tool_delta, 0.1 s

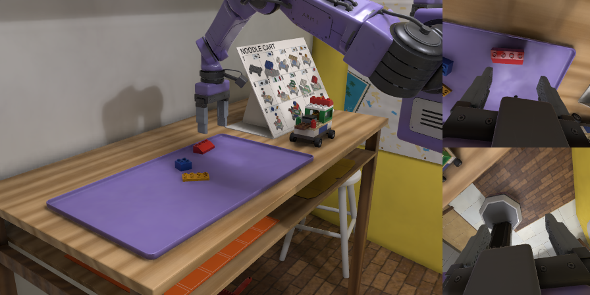R 574 121 1255, 0 100 0, 87 0 49, 94. L -22 348 1163, 0 100 0, 61 0 79, 76. Camera 424, 0 34 94, 100 0 0

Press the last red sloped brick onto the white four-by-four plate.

R500500500 L511481518500500487501
